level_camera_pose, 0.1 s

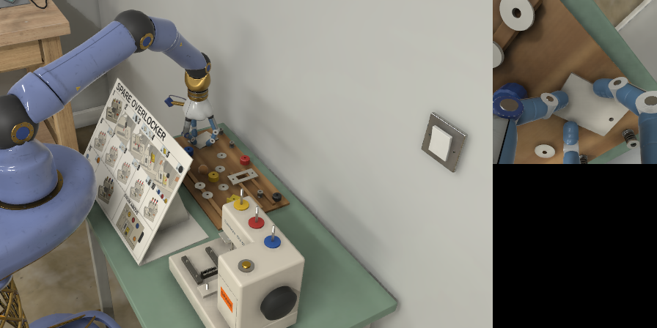R -106 1013 1442, 0 100 -1, 69 1 72, 39, tips 0 -16 144, 31 12 146, -31 12 147. Base. Camera 1037, 2 61 79, 100 -4 0
R473753610500600499569501572039t500500500i500500500m500500500 B500500500

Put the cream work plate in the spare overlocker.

R474751611500600500569500572024i488498497m513498497
